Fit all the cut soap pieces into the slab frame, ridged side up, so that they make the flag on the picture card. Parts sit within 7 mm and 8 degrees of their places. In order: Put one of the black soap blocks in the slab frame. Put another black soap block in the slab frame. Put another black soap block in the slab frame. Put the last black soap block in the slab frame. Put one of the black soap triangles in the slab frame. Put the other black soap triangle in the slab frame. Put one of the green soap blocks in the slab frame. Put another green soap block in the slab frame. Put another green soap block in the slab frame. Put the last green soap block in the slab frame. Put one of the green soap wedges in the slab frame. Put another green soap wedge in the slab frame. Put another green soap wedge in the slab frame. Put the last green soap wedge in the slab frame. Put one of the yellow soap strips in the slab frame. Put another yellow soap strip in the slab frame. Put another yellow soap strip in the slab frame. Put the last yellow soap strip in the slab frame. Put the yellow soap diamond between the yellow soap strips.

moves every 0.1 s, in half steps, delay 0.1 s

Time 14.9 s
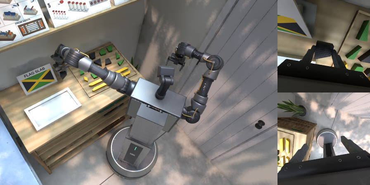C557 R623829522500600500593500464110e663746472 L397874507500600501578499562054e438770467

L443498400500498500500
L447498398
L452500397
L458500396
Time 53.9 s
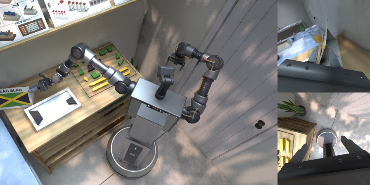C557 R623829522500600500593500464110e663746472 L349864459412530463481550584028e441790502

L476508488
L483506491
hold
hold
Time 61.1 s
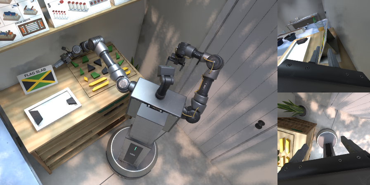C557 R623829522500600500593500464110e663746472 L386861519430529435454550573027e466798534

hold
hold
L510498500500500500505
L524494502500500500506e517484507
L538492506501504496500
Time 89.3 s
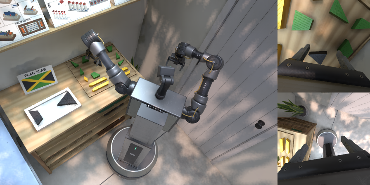C557 R623829522500600500593500464110e663746472 L459878554499600500423500564089e460762508

L550512532500520498500e532506540
L535510522500514500500
L518504511
L508500503
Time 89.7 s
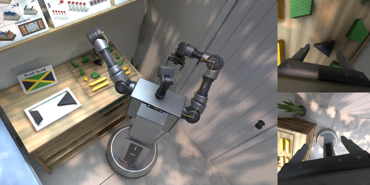C557 R623829522500600500593500464110e663746472 L469881561500600499434500575089e467764517

hold
hold
hold
L500508500
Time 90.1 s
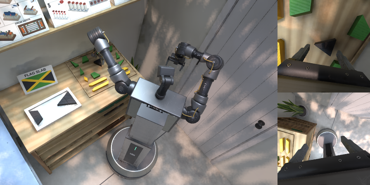C557 R622829522500600500593500464110e663746472 L470881561500600500434500575089e468764517

L500518498
L500526498500502500500
L500528498
L500524500
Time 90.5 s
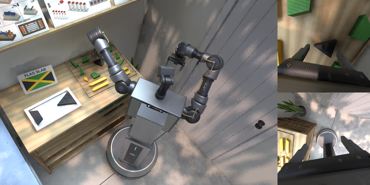C557 R623829522500600500593500464110e663746472 L470884561499600500435500576089e467767519

L500518500
hold
L500504498
hold
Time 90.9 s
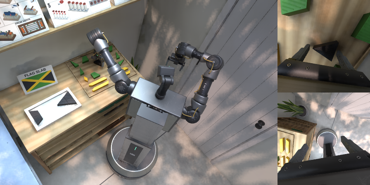C557 R623829522500600500593500464110e663746472 L470888561500600500435500576089e466769520

L500500500500500500496
hold
hold
L500500500500500500496
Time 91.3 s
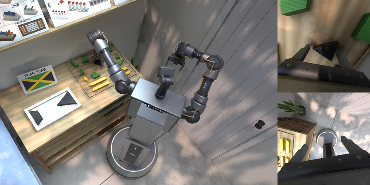C557 R623829522500600500593500464110e663746472 L470888561500600500435500576085e466769520

hold
L500500498500500500496
hold
L500500500500500500496
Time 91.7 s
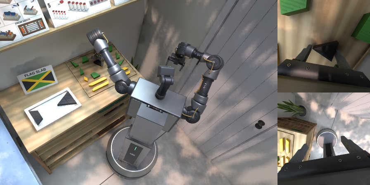C557 R623829522500600500593500464110e663746472 L470888561500600500435500576077e466769520

hold
L502500500500500500496
hold
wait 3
L500488500
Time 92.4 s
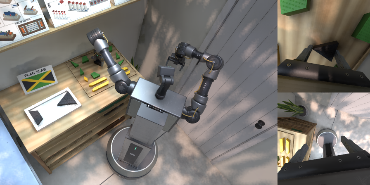C557 R623829522500600500593500464110e663746472 L470888561500600500435500576073e466769520

L500474498
L500458498
L498446498500498500500
L489446490500496500500
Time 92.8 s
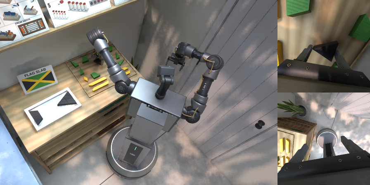C557 R623829522500600500593500464110e663746472 L470881561500600500435500576073e467764517

L477454482500492500500
L460474469500486500500e482480461
L444488457500480500500
L430498440500474500500
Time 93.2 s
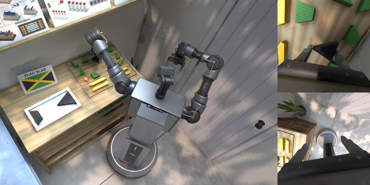C557 R623829522500600500593500464110e663746472 L464874556500600500429500571073e465760511

L422498429500472500500e459496439
L418500420500470500500
L420498418500470500500
L426498417500468502500
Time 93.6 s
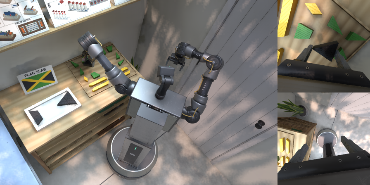C557 R623829522500600500593500464110e663746472 L446874540501600501415500553073e454759494

L428498416498468502500e481490440
L427498411498468502500
L429496412500470500500
L433498412500470500500
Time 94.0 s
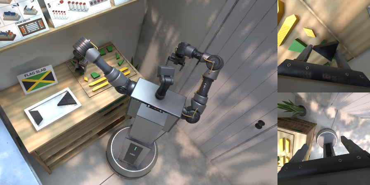C557 R623829522500600500593500464110e663746472 L433874525500600500406500535073e451758485

L431498412500470500500
L431498410500468502500e492496450
L435500411500470502500
L437500409498470500500
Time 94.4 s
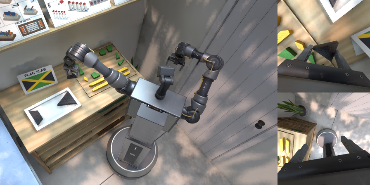C557 R622829522500600500593500464110e663746472 L419874507500600500401500514073e447757472

L438498405498468500500
L438498403500468500500
L439500401500468502500
L441500401500470502500
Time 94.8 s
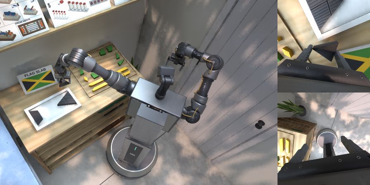C557 R622829522500600500593500464110e663746472 L406874488501600500400501492073e445758462

L445500402500470500500
L449498401500470500500
L451498399498468500500
L455498398498468502500e494516459
